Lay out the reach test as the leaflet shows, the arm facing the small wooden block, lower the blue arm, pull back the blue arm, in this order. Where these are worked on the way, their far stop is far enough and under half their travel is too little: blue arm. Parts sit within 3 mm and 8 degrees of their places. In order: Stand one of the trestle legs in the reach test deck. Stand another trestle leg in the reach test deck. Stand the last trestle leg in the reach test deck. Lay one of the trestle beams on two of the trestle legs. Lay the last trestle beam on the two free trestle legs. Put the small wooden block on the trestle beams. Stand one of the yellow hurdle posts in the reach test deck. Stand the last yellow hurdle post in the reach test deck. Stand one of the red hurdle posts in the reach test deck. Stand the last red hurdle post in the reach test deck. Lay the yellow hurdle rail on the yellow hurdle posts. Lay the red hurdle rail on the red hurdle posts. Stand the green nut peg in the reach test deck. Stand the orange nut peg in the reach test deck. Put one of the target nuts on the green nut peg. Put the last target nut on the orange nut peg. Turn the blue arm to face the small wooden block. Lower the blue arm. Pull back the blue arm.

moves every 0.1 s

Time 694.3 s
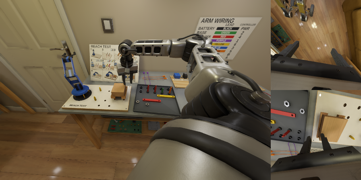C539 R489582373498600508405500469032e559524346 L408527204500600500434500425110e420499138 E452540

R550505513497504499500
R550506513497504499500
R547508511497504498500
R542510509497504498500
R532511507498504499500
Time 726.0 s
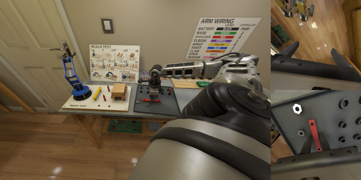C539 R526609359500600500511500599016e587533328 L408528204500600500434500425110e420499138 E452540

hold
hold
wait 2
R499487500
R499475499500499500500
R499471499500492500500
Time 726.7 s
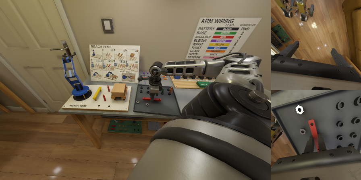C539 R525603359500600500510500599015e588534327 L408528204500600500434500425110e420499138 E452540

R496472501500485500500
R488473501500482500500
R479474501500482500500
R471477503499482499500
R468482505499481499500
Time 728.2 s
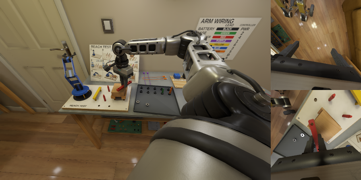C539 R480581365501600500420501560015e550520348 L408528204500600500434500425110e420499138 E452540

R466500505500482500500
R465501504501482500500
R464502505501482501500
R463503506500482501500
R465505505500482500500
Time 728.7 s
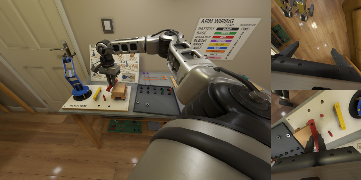C539 R460582368500600500404500529015e530520350 L408528204500600500434500425110e420499138 E452540

R470508503500482500500
R478510502500485500500
R485510502501488501500
R492511501501493501500
R498510501
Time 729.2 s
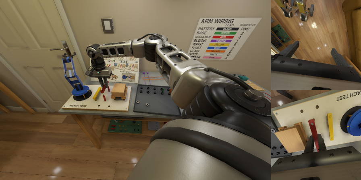C539 R449587369500600500400500505015e518523349 L408528204500600500434500425110e420499138 E452540

R500508500
R499506500
R499504500
R500502500
hold
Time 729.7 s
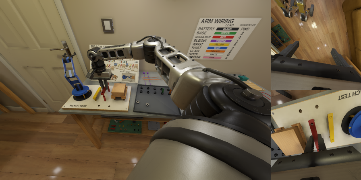C539 R449590369500600500400500505015e518524349 L408528204500600500434500425110e420499138 E452540

R500501501
hold
R500500500
hold
hold
R501502499e499497500
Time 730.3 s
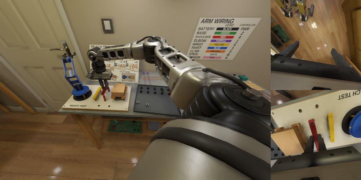C539 R449591369500600500400500505015e518524349 L408528204500600500434500425110e420499138 E452540

R501504499
R501506499500501500500
R501509499
R501510500
R500510500
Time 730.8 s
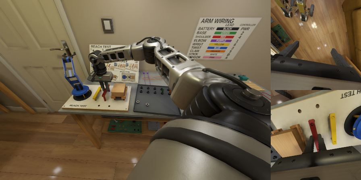C539 R450594369500600500400500506015e518525349 L408528204500600500434500425110e420499138 E452540

hold
R500502500
hold
hold
R500502500499500499521
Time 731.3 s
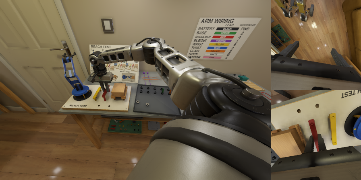C539 R449595369500600501400500506015e517525349 L408528204500600500434500425110e420499138 E452540

hold
R500502500500500500500
hold
R501497500
R500487500
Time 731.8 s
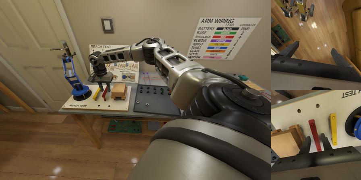C539 R450595369500600500400500506036e517526349 L408528204500600500434500425110e420499138 E452540

R501475500
R508469500
R517469500
R532479503
R545490506
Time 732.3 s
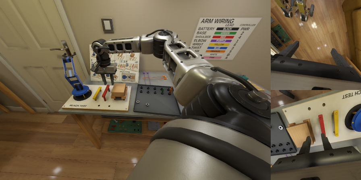C539 R460581370500600501400500506036e527520350 L408528204500600500434500425110e420499138 E452540

R552497506
R553500505500500500503
R552502505
R552504505499500499496
R553506506
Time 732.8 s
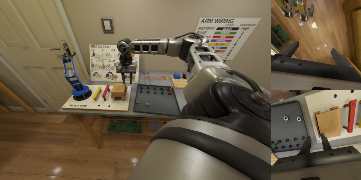C539 R489582373500600500400500505033e554522348 L408528204500600500434500425110e420499138 E452540

R552507506
R552507506500499500500
R552507505
R551508505
R549510504500500499503
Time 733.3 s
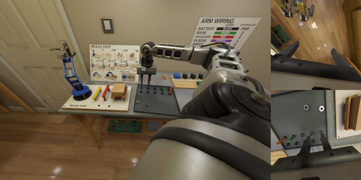C539 R517586376500600500400500505034e576529338 L408528204500600500434500425110e420499138 E452540

R549509505
R549507505500500500496
R548508505e523511476
R544510505e518511480
R535512503
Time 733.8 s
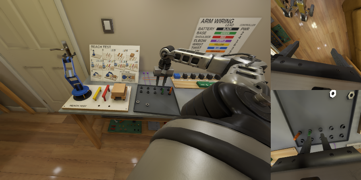C539 R542591378500600500400500505032e590535325 L408528204500600500434500425110e420499138 E452540

R525512501
R514509500
R505506501
R500503501
hold
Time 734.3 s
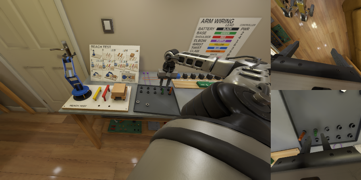C539 R548595379500600500400500505032e592536322 L408528204500600500434500425110e420499138 E452540

hold
hold
R501512498
R503523497
R503522498
R500514499
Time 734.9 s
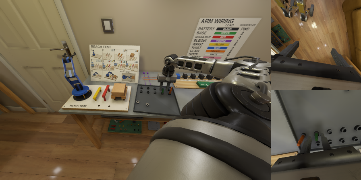C539 R548602378500600500400500505032e592535322 L408528204500600500434500425110e420499138 E452540

R499507500
hold
R500500500
R500500500500500500468
hold
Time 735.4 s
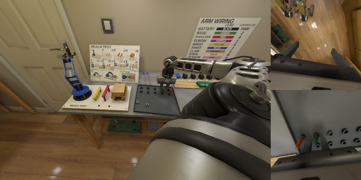C539 R548604378500600500400500505011e592535322 L408528204500600500434500425110e420499138 E452540

hold
hold
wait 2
R500497500
R499492501
R499487501
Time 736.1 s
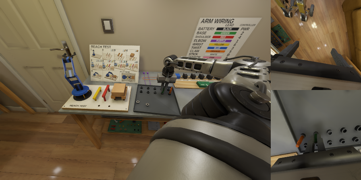C539 R548602378500600500400500505010e592535322 L408528204500600500434500425110e420499138 E452540

R498483499
R487480496e498502502
R473478494e493500509
R460478490e487495516
R452480486e483492520
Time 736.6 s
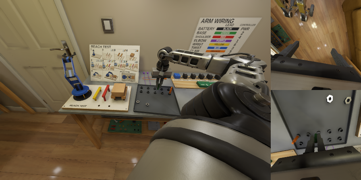C539 R535590374501600500400500505010e590534325 L408528204500600500434500425110e420499138 E452540

R449482484
R449484483
R450485484
R450486485
R450487485
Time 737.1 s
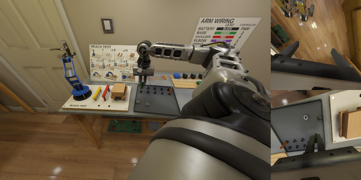C539 R507581366501600500400501505010e576528338 L408528204500600500434500425110e420499138 E452540

R450487485e463482520
R449488485
R447489486
R446493485
R446496484
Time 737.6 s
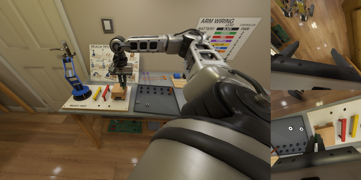C539 R478576357501600500400501505010e552520348 L408528204500600500434500425110e420499138 E452540

R445499483
R445504483
R445511483e446498500
R448517483e448500496
R457524487
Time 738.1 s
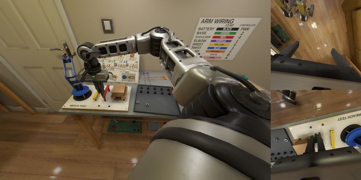C539 R449582348501600500400501505010e523517349 L408528204500600500434500425110e420499138 E452540

R467529492
R481530496
R493527498
R499520500
R501514501
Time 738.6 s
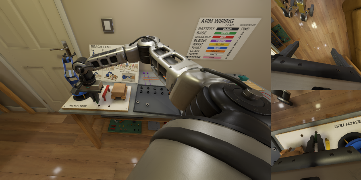C539 R442595346500600500400500505010e512524347 L408528204500600500434500425110e420499138 E452540

R501509501
R501506501
R500504501
R500503501
hold
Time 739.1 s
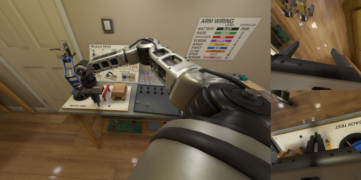C539 R442598346500600500400500505010e512526347 L408528204500600500434500425110e420499138 E452540

hold
R500500499
hold
R500500500
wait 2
R500503501
R500507501
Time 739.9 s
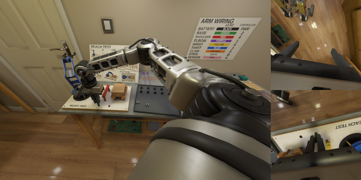C539 R442598346500600500400500505010e512526347 L408528204500600500434500425110e420499138 E452540

R500510500
R500510500
R500512500
R500512500
R500508500
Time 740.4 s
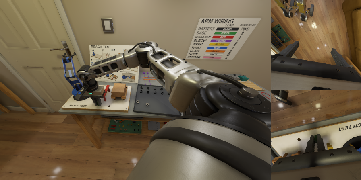C539 R442604346500600500400500505010e511529347 L408528204500600500434500425110e420499138 E452540

hold
hold
R500504500500500500522
hold
hold
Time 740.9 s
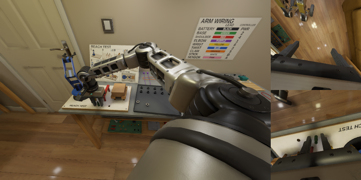C539 R442605346500600500400500505032e511529347 L408528204500600500434500425110e420499138 E452540

hold
R500497500
R499487500
R498474500
R498463499
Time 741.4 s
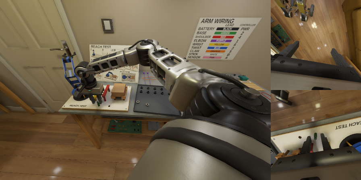C539 R441597346500600500400500505032e511527347 L408528204500600500434500425110e420499138 E452540

R502458499
R518463504e522481504
R537474510e538486507
R548486514e548494507
R552496514e552498504
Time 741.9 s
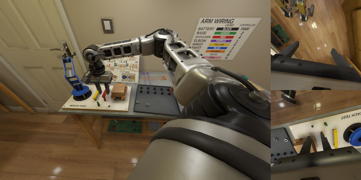C539 R457583350500600501400500505032e526519349 L408528204500600500434500425110e420499138 E452540

R555499514
R556499514
R555501514
R554502514
R554502513
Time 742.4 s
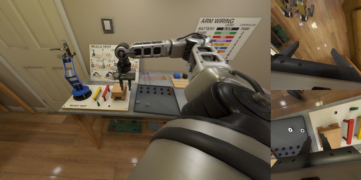C539 R488583358500600500400500505032e556522347 L408528204500600500434500425110e420499138 E452540

R554501512
R553500513
R553500514
R553502513
R552504513
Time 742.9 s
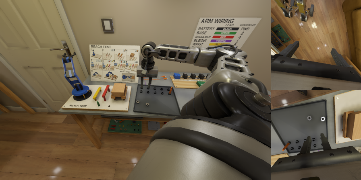C539 R517584365500600500400500505032e580530335 L408528204500600500434500425110e420499138 E452540

R550505514
R550506514e522514476
R553505514
R555505514
R552505512
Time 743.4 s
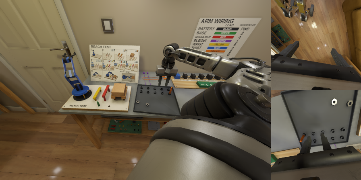C539 R546587373500600500400500505032e593537321 L408528204500600500434500425110e420499138 E452540

R545505511
R536507508
R527508506e505505491
R515507504e501505497
R504506502
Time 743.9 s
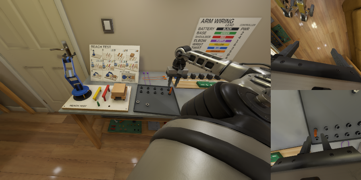C539 R560590376500600500400500504032e597540314 L408528204500600500434500425110e420499138 E452540

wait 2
R500500500
hold
R500501500
R500507499
R501515499
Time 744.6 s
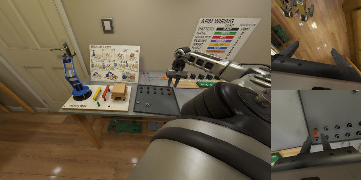C539 R560592376500600500400500505032e597539314 L408528204500600500434500425110e420499138 E452540

R502522500
R502525501
R500521501
R500516500
R500508500
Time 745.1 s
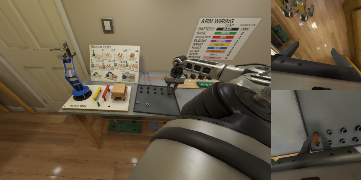C539 R561603376500600500400500505032e597539315 L408528204500600500434500425110e420499138 E452540

hold
hold
R500500500500500500467
Re500504499
hold
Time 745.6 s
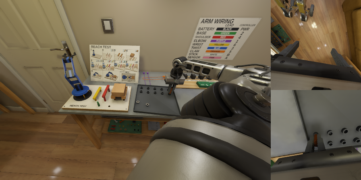C539 R561604376500600500400500505011e597539315 L408528204500600500434500425110e420499138 E452540

hold
hold
hold
R500496500
R500492500
R500488500
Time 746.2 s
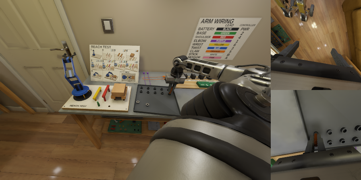C539 R561602376500600500400500505011e597540314 L408528204500600500434500425110e420499138 E452540

R498484499
R486481494
R471480490
R459482488e492498513
R453485487e488498518
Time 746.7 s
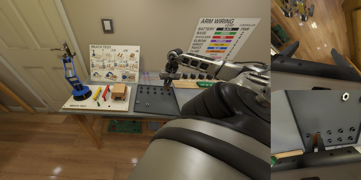C539 R550593373501600500400501505011e596538317 L408528204500600500434500425110e420499138 E452540

R451486485
R450486483
R450486484
R449486486
R448487486
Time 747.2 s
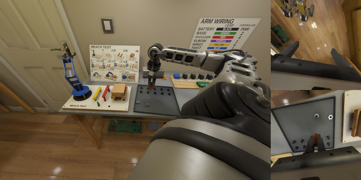C539 R520584364501600500400501505011e585533330 L408528204500600500434500425110e420499138 E452540

R448488485
R447489485
R447490485
R447491486
R448493486e455482518
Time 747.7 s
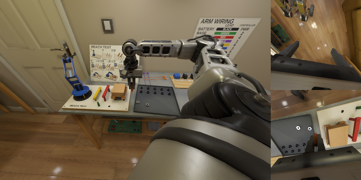C539 R491579355501600500400501505011e564524344 L408528204500600500434500425110e420499138 E452540

R449497486
R449499487
R448505485
R449511484
R458521486
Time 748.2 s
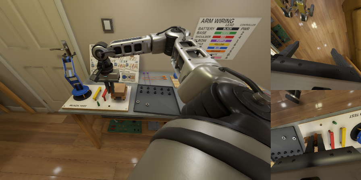C539 R463581347501600500400501505011e537518350 L408528204500600500434500425110e420499138 E452540

R471530490
R486532496
R497528500e494509501
R501520502e498504500
R501513501e498503500
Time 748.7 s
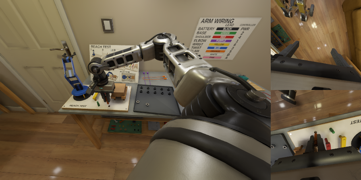C539 R457595345500600500400500505011e527521350 L408527204500600500434500425110e420498138 E452540

R501509500
R501506500
R501504500
R500502500
hold
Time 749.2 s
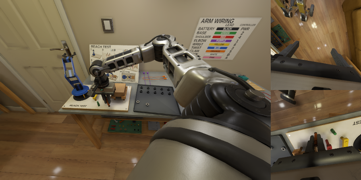C539 R458598345500600500400500505011e527523350 L408528204500600500434500425110e420499138 E452540

R501501501
hold
hold
hold
R500503500
R500507501
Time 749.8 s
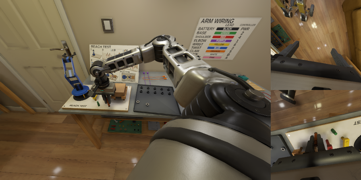C539 R458599346500600500400500505011e527524350 L408528204500600500434500425110e420499138 E452540

R500509501
R500510500
R500511500
R500514501
R500508501
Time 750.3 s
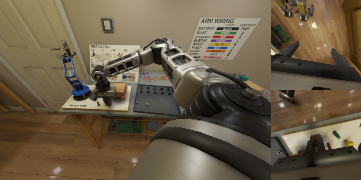C539 R458604346500600500400500505011e526526350 L408528204500600500434500425110e420499138 E452540

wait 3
R501504500
hold
R501505500
hold
hold
